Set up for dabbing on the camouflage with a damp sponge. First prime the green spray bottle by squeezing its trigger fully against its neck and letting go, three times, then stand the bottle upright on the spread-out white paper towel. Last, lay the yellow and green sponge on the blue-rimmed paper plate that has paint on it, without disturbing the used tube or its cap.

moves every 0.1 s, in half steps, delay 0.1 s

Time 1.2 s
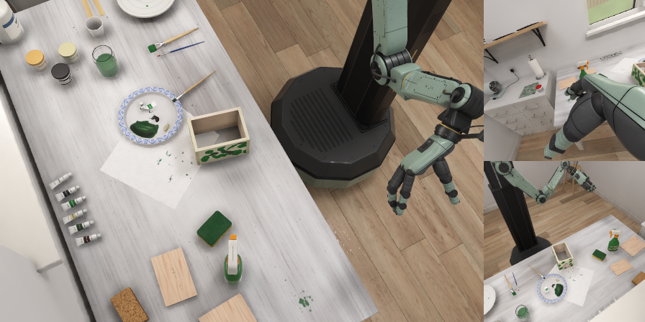C567 R621792344518562424402510484115t519487648i527625649m505626650r484626645e617812456

hold
R486500499t500503501i500496501m500496500r500496500
R464500498502502502500t500507501i500493501m500493500r500493500
R440500496t500510501i500491500m500490500r500490500
R421498493504502502500t500511500i500490500m500489500r500490500
R407498494504504502500t500510500i500490500m500489500r500489500
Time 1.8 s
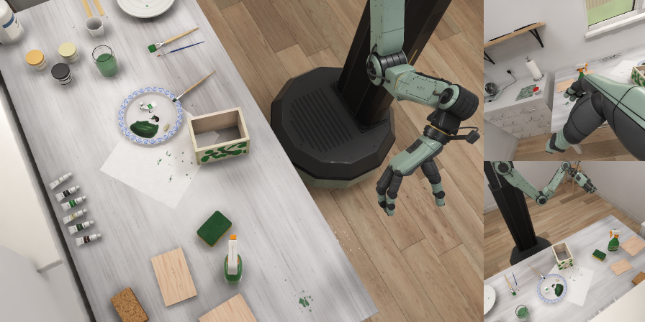C567 R611792343517563425402509485101t520496649i527616650m505617650r484617645e614813455

R403498494504506504500t500510500i500490500m500489500r500489500
R401500492504506504500t500511500i500490500m500489500r500489500
R401500492504504504500t500501500i500501500m500499500r500495500
R401500494504504504500t500511500i500496500m500498500r500495500
R401498494504506504500t499500500i500498500m500498500r500499500
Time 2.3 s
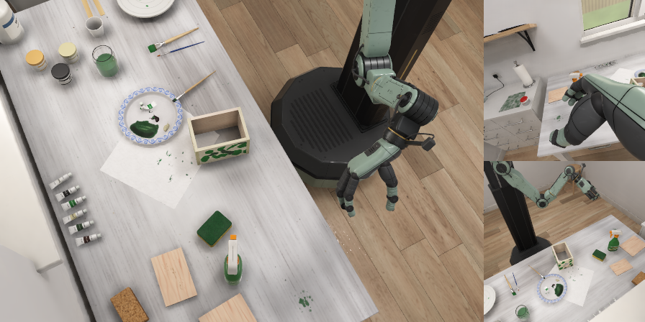C567 R584792341513567427401507490078t520508649i527605650m505604650r484603645e603813453

R401498492504506504500t500503500m500495500r500497500
R401498492504506502500m500499500
R401500492504506502500t501515499i500492500m500497500
R401500494504504504500t500500499i500499500m500498500
R401498494504504504500t500502500i500498500
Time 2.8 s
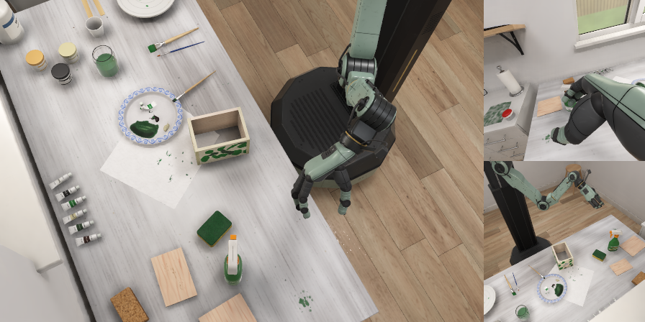C567 R556792339508571430400506494062t520518649i527598650m505600650r484600645e591810449

R401498492504506504500t500494500
R401498492504506504500
R403498492504504504500
R403500494504504504500
R403498494504506504500
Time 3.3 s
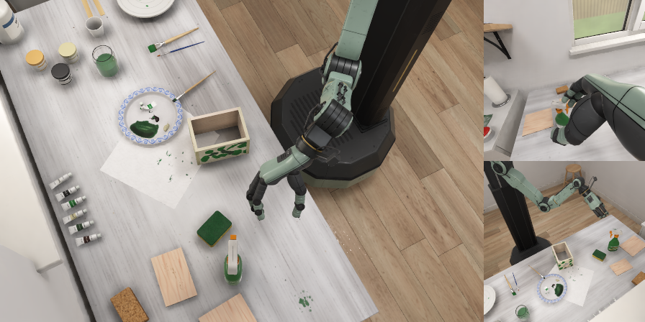C567 R528792337503574433400503498066t520514649i527598650m505599650r484600645e579805445

R411498493504506504500
R423500493502504504500
R438500494502504504500
R450498497
R468498498
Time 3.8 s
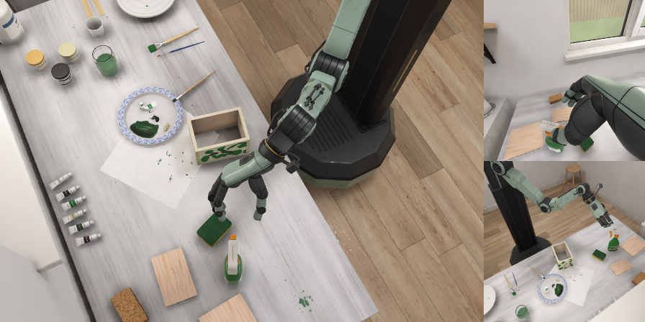C567 R506792336499577436400500502066t520514648i527598650m505599650r484600645e568798441

hold
hold
hold
hold
R500502500
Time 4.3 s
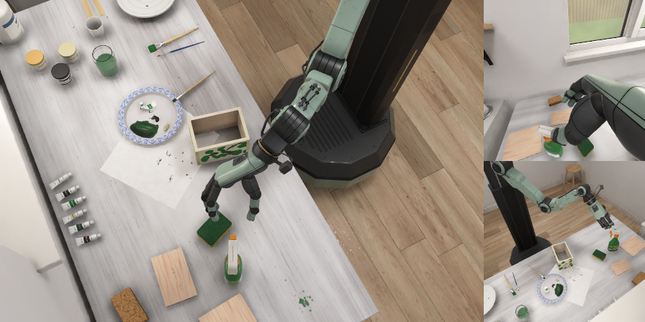C567 R503792336499576435400500502066t520514648i527598650m505599650r484600645e566797441

R500510500e500508498
R500524500e500524498
R500538500e500538498
R500548500e502544500
R500550500e502544502
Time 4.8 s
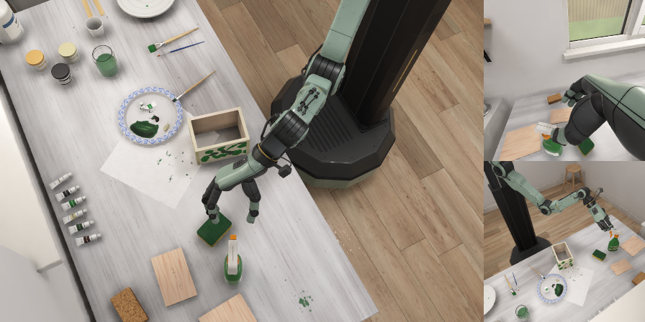C567 R503799336498576436400500502066t520514648i527598650m505599650r484600645e566802441

R500546500e502542502
R500538502e500538500
R500534502e500536498
R500536500e500536498
R500538500e500536498
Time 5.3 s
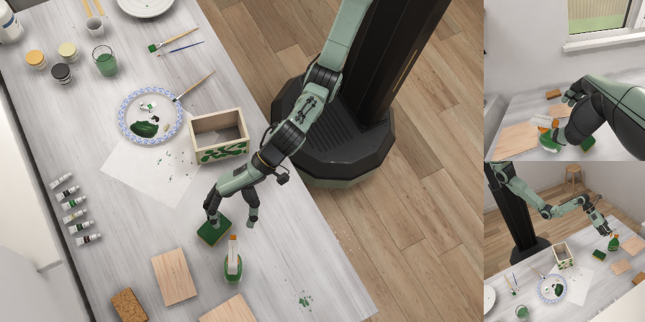C567 R503810336498576435400500502066t520514648i527598650m505599650r484600645e566814441

R500534500e500536498
R500524500e498532494
hold
hold
hold
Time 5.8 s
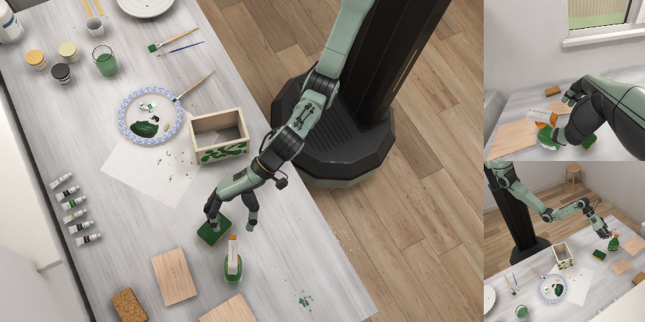C567 R503816336498576435400500502066t520514648i527598650m505599650r484600645e566822441

hold
hold
R499508484502498500500t500503500i500498500m500498500r500498500
R500516464502494500500t500506500i500495500m500494500r500494500
R501520448500494500500t500509500i500492500m500491500r500491500
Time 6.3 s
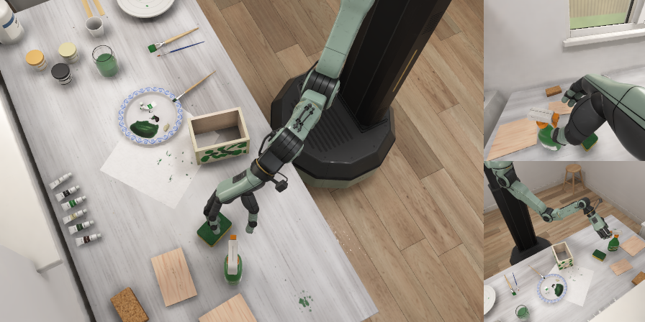C567 R503818332500577436400500500062t520516649i527596650m505597650r484598645e566820439

R502524440500496500500t500504500i500495500m500495500r500495500
R505520442t500503500i500495500m500495500r500495500
R503514450t500503500i500496500m500496500r500496500
R502510462m500497500
R500508472i500497500
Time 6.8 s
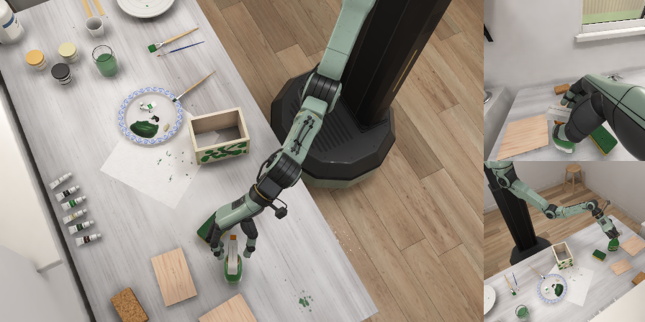C567 R504823317501577436400500498046t520523649i527588650m505588650r484589646e565812432

R501504484t500510499i500493499m500497499
R502502496t500501500i500501500m499500500
Ri500502500m500501500
Rm500501500
Rt500501500i500497500m500498500r500498500
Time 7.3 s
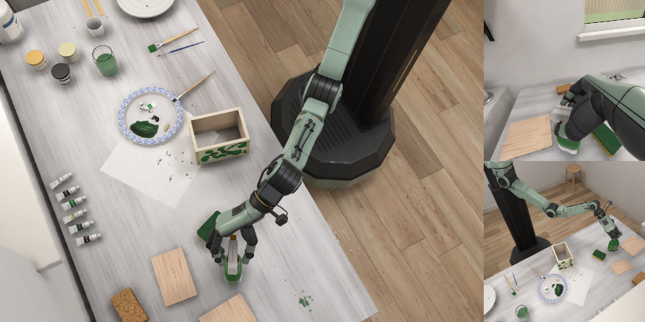C567 R504824315501577436400500498043t520526648i527587650m505588650r484588646e565811431

R500500500500498500500t500504500i500495500m500495500r500495500
Rt500505500i500495500r500495500
Rt500504500i500495500m500495500r500495500
Rt500503500i500495500m500495500r500495500
Rt500503500i500495500m500495500r500495500
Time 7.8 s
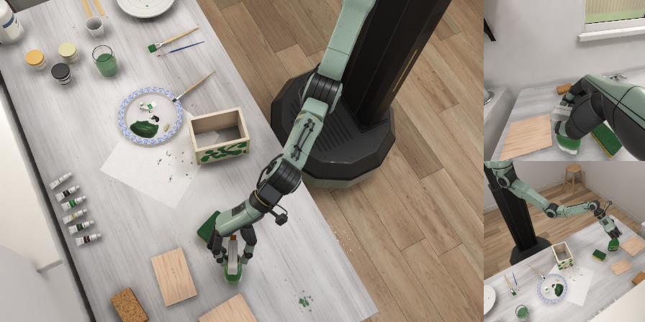C567 R504824315502577436400500497031t520530649i527580650m505581650r484581646e565811431

Rt499504500i500494500m500495500r500495500
Ri500499500m500495500r500495500
Rt500504500i500501500m500495500r500495500
Rt500504500m500495500r500495500
Rt500501500m500501500r500495500
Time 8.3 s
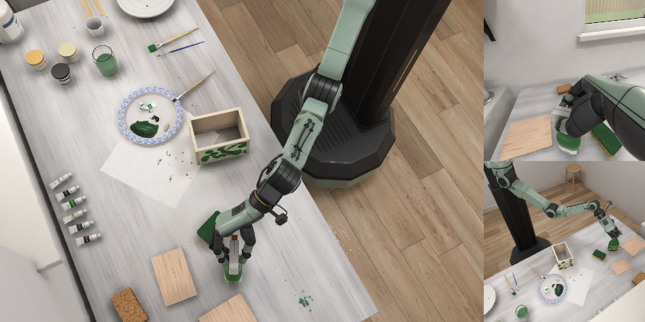C567 R504824315502577436400500497023t519535649i527578650m505575650r484573646e565811431

Rt501508498i500493499m500497499
Rt502518494i500487496m500494497
Rt502525491i500484495m501490496
Rt502524492
R500496500500502500500t502524492i499485495m501490496r500499500
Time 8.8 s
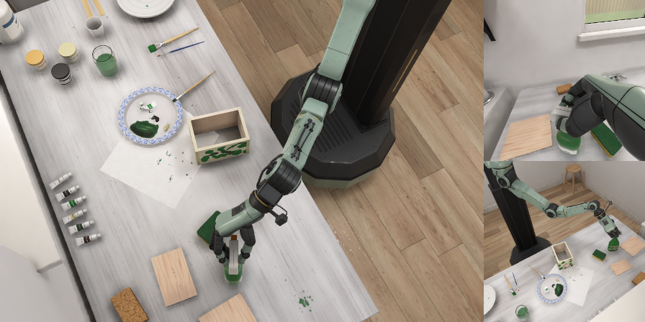C567 R504824315502577436400500497018t520537648i528575650m505575650r484570646e565811431

R504484502500506500500
R510472505500514500500
R519472511498524500500t503524492
R529480516498532500500
R535490516500536502500
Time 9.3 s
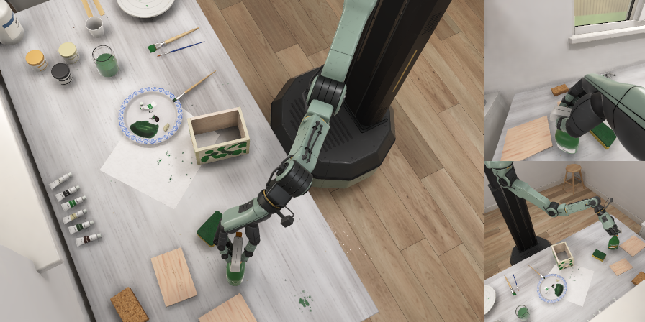C567 R507821317493577436401501512018t519537648i527575650m506575650r484569646e568810429

R535492514502538502500
R535494514502538500500
R535494516500536500500
R535496518500536500500
R533494516500536500500
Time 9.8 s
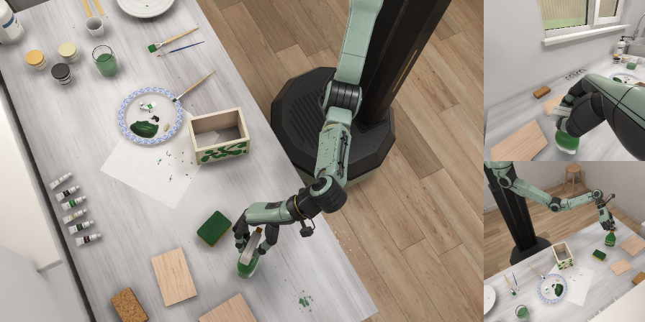C567 R515820321471577443411500545018t519537648i527575650m505575650r484569645e578807424

R529500512502532500500
R521506509502526500500
R512514505500516500500
R504518504500508500500
hold
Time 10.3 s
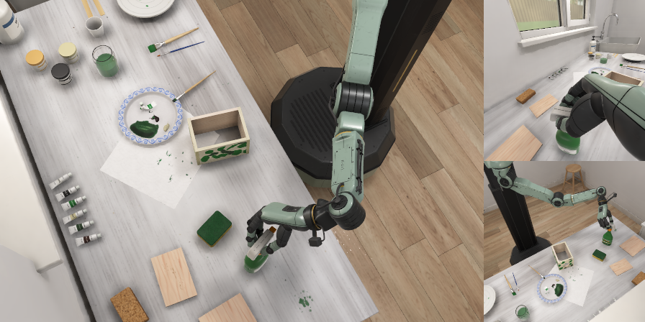C567 R521824324459577451424500565018t519537648i527575650m505575650r484569645e583799418

hold
R500504502t503518495i500489497m500492497
Rt501506498i500496499m500497499
Rt499500500i500501500m500501500
Rt499499500r500501500
Ri500501500m500501500r500502500
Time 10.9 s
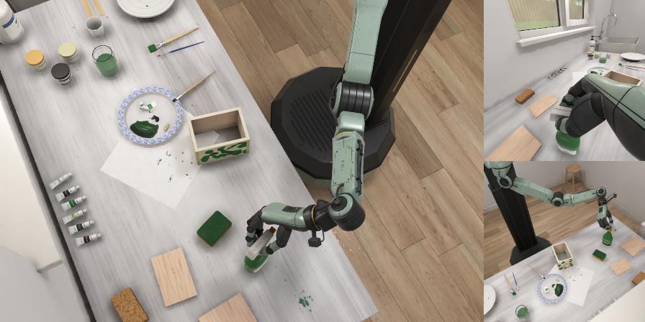C567 R520824324458577451424500565021t520536648i527576650m505576650r484569645e583799418

Rt500499500m500501500
Rt500497500i500503500m500503500r500504500
R500498500t500493500i500507500m500508500r500509500
Rt500490500i500511499m500510499r500514500
Rt500489500i500511500m500511500r500515500
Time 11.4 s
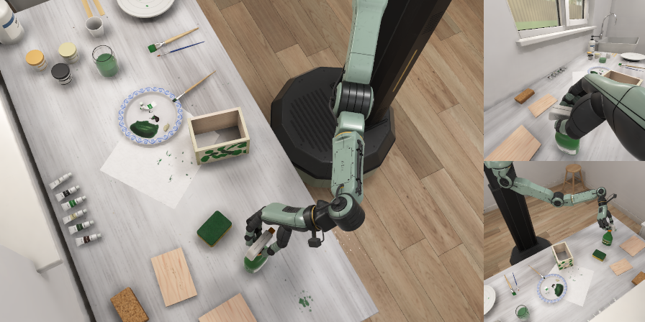C567 R521824324458577451424500565032t519531648i527581650m505582650r484577645e583799418

R500500500t500489500i500511500m500510500r500515500
Rt500489500i500510500m500510500r500514500
Rt500489500i500511500m500511500r500513500
Rt500489500i500511500m500511500r500512500
Rt500489500i500511500m500511500r500511500
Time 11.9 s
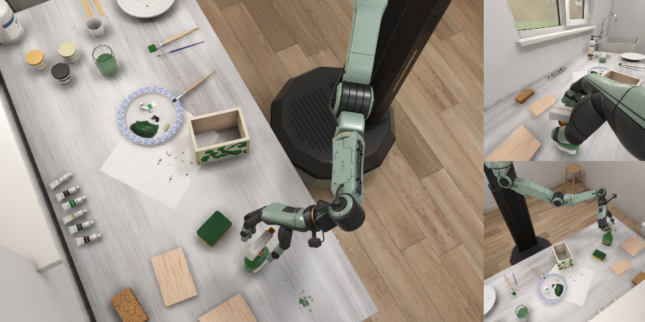C567 R521824324458577451424500565070t519512648i527601650m505601650r484601646e583799418

Rt500488500i500511500m500511500r500511500
Rt500488500i500511500m500511500r500511500
Rt500488500i500511500m500511500r500511500
Rt500489500i500510500m500511500r500511500
Rt501490499i500509499m500511500r500510500
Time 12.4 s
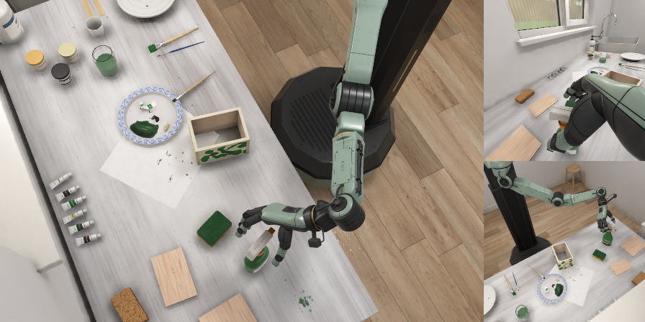C567 R521824324458577451424500565107t519493649i527619650m505618650r484619646e583799418

Ri500506499r500507500
hold
hold
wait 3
R500496502
R506478506
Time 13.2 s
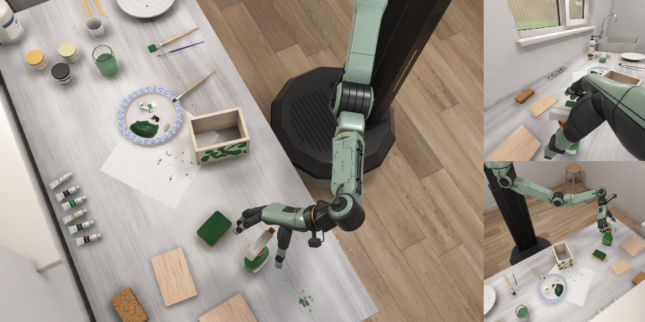C567 R521824324458577451424500565115t520487648i527625649m505625650r484626646e583799418

R511458513
R511440521500498500500
R509436523498492498500
R501458520492482496500
R489486515490472495500
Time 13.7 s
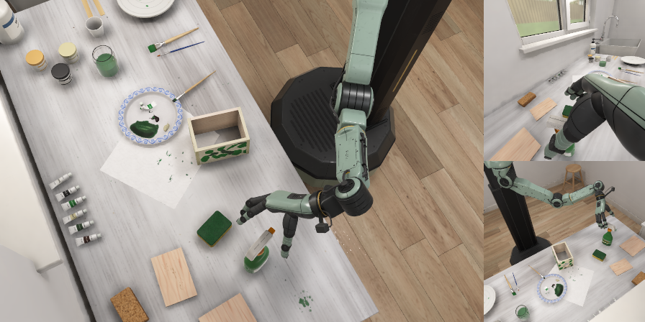C567 R523811328462576448421502561115t520487648i527625649m505625650r484626646e584802419

R483500513488468495500
R481502513488466495500
R483502513488466495500
R481500511486466495500
R481502511486466495500
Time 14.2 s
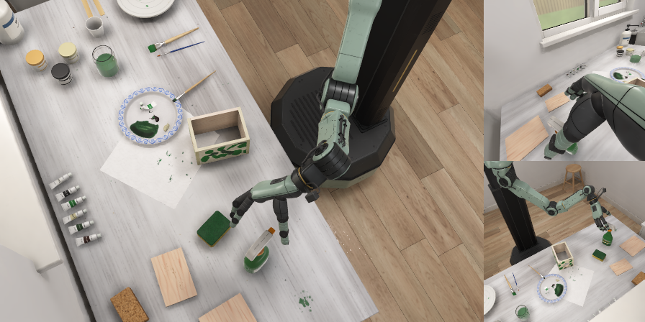C567 R520810331485571431406512533115t520487648i527625649m505626650r484626646e578816431

R481502511488468495500
R481502511488468495500
R481502511486466495500
R481500511486466493500
R481502509488466493500
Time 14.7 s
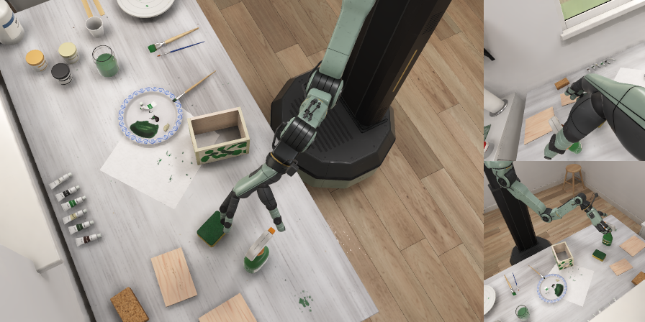C567 R516810334512561422402519499115t520487648i527625649m505626650r484626646e569825442

R481504509488466495500
R481506509488466493500
R482508507488468493500
R482512505488468495500
R480522507488466493500
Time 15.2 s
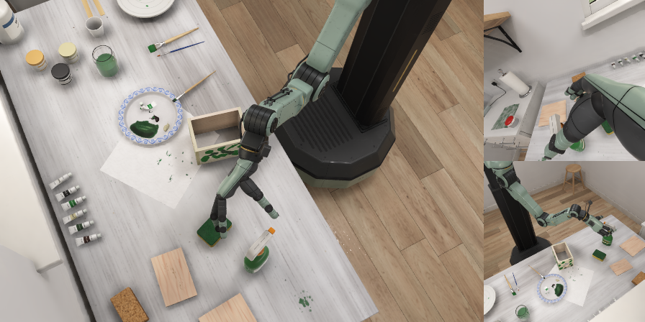C567 R512812336543550425410522463115t520487648i527625649m505626650r484626646e557827451

R478532507488466493500
R476544507488468493500
R478550507488468493500
R482550507488472495500
R484544505490476497500
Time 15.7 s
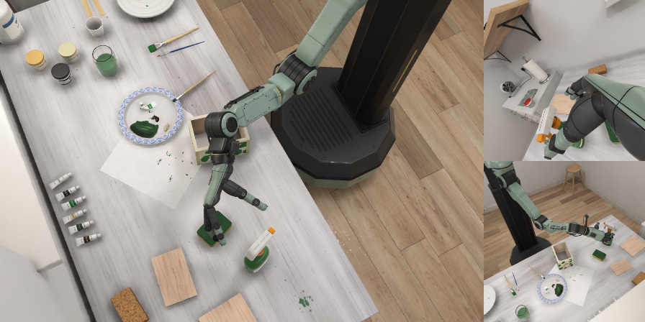C567 R508822338568538437427520434115t520487648i527625649m505626650r484626646e548824456

R488536505494480496500
R490526503496486496500
R494514502498494498500
hold
R502500500500500500500
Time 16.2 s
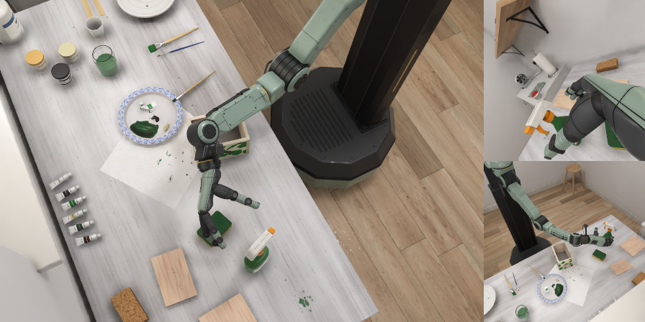C567 R506828340575534444436518426115t520487648i527625649m505626650r484626646e543820455

hold
hold
hold
Ri499500500m500492500r500498500
Ri497500500m500465493r500476500
Ri494500500m501437469r500443484
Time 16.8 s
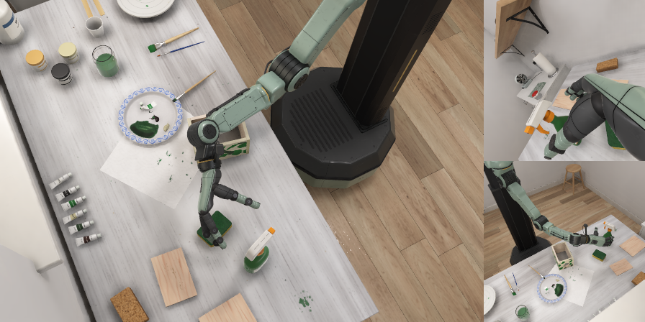C567 R506828339575534444436518425113t520487648i526626649m505613649r484619646e543820455

Ri494499500m502441448r502428449
Rm503465453r503450440
hold
Ri499501500m500497492
Rm500499494r500500493
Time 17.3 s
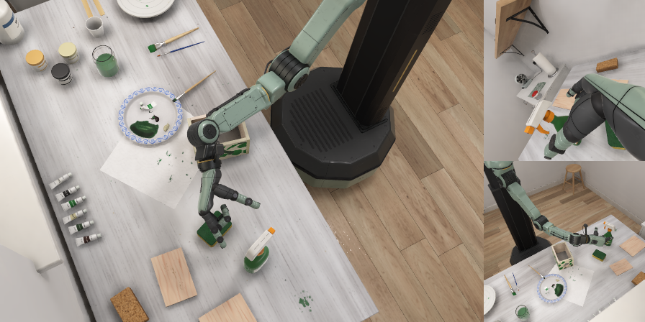C567 R506828339575534444436518426082t520487648i520625649m508553595r486548586e543820455

R502502498t500501500i500499500r500501495
R513504491500502500500t500505501i500496501
R529508482500504500500t500508501i500494501
R542514473500504500500t499510501i499494500
R548516469500504500500t499510500i499494499
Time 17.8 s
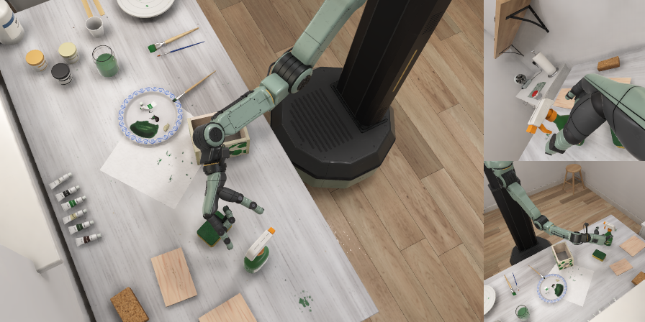C567 R512830336574534442434519427068t520495649i520612652m508552590r486549580e547823454

R544516469t500511500
R538516472500502500500t500510500
R529512478t500504500i500497499
R519508485t500503500i500497500
R510504493i500496500
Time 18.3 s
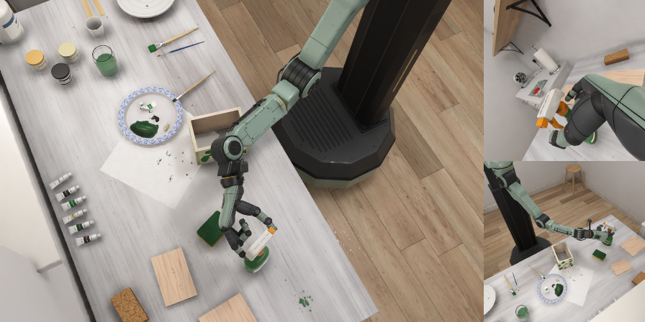C567 R521834329573534441433518428054t520507649i519607650m508552590r486549580e553825452

R504502498t500499500i500501500
R500500500t500506500i501494500m500500498r500500498
Rt500501500i500500499m500501500r500500499
Rt500502500i500499500
Ri499500500m500500501r500500501
Rt500504500i500495500
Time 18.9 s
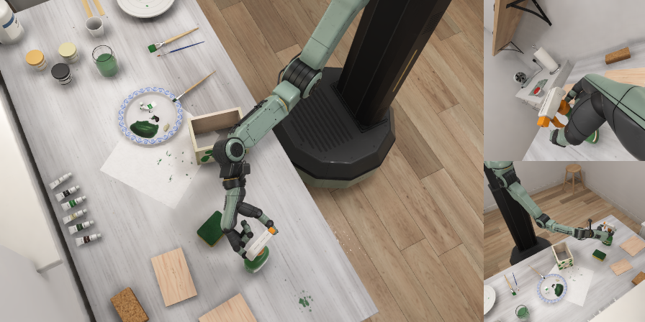C567 R522834328573534441433518428050t520510649i519605650m508553590r486549579e553825452

R498498498t500508500i500491500
Rt500510500i501490500
R500500500t500511500i500489500
Rt500499500i500499500
Rt500508499i501490499m500500498r500500498
Rt501519497i503479497m500500496r500500496
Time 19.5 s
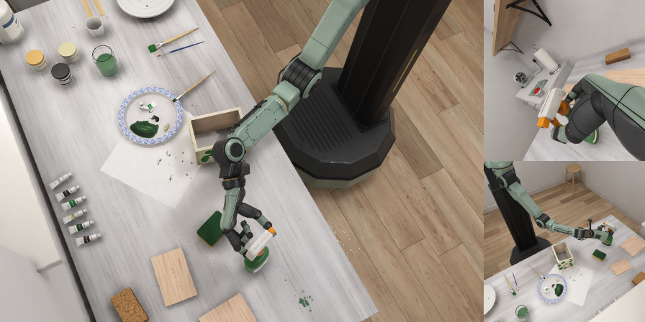C567 R521834328573534441433518428039t520516649i519597650m508552589r486549580e553824452

Rt502528495i504472495
R500500500i503473495m501500496r500500496
Rt503528494i503472494m501500496r500500497
R498496498t503527494i503472494m500500496r500500497
Rm500500496r500501497
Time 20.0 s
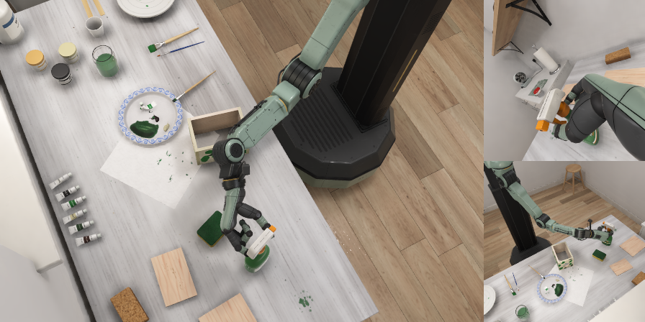C567 R521834328573534441433518428029t519523648i520590650m508552583r486549574e553825452

Rm500500496r500501497
hold
Rm500500497r500501497
hold
Rt504527494m500501498r500501497
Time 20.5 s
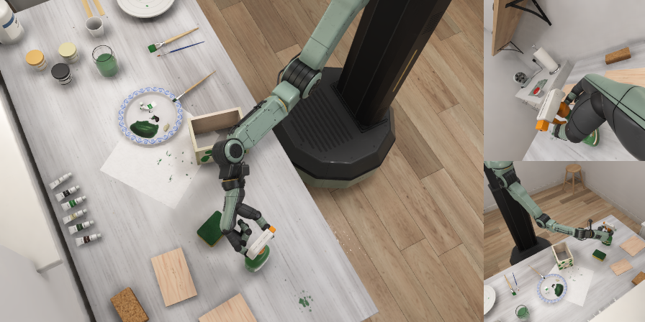C567 R521834328573534441433519428029t519523648i520590650m508553578r486551569e553824452

hold
R500496502
R500494502
hold
hold
hold
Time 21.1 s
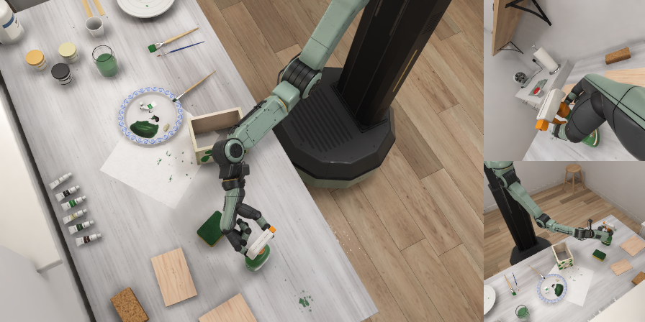C567 R521834328573534441433519428029t519523648i520590650m508553577r486551567e553824452

Rt502514498i501486498
R500496502t501500500i500499500
Rt500499500i501500500
Ri501499500
R500500502t499504500
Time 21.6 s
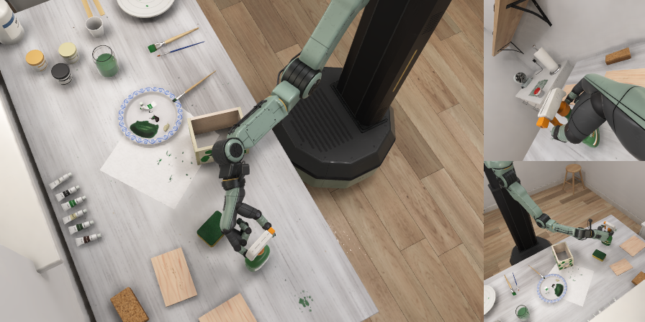C567 R521833328573534441433518428039t519517649i519596650m508553577r486551567e553824452

Ri500497500
Rt501501500i501500500m500500501r500500501
Rt501497499i501504499m500499506r500498506
Rt501496499i501505499m500498509r500497508
Rt501496499m500499509r500497508
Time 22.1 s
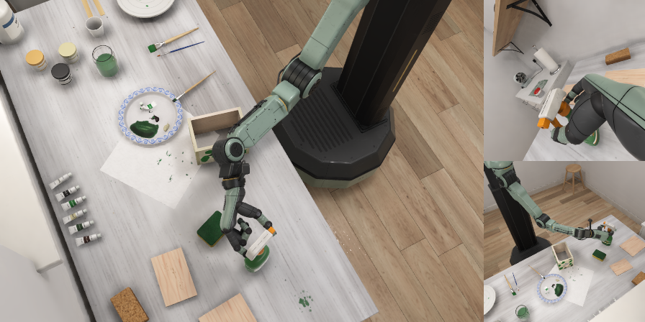C567 R521833328573534441433518428043t519513648i520599650m508552582r486549573e553824452

Rt501498500i500501500m500500506r500500506
Rt500500501m500501504r500500504
hold
hold
R502500502t500501500r500500501
hold
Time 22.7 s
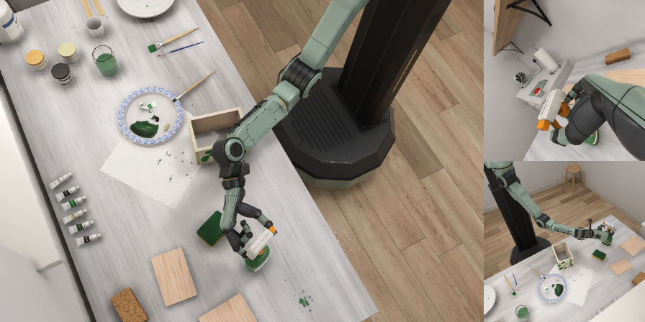C567 R521833328573534441433518428045t520512649i520600650m508553589r486548579e553825452

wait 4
R500502500
hold
hold
hold
Rt500503500i500496501
R500500500t500506500i500492501
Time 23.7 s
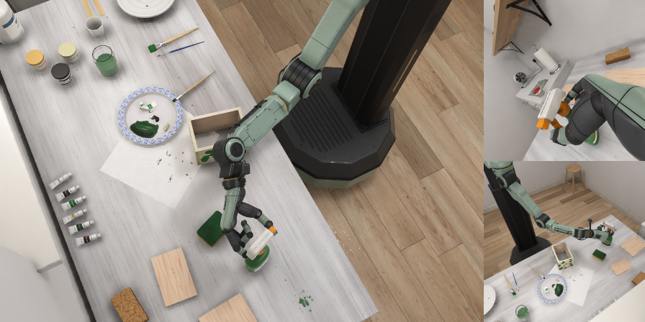C567 R522834328573534441433518428045t520513649i520600650m508553589r486548580e553825452

Rt500510500i500489500
Rt500499500i500489500
Rt500505499i500495499
Rt501516498i502485498m500500497r500501497
R500500500t502530495i503478495m500500496r500500496
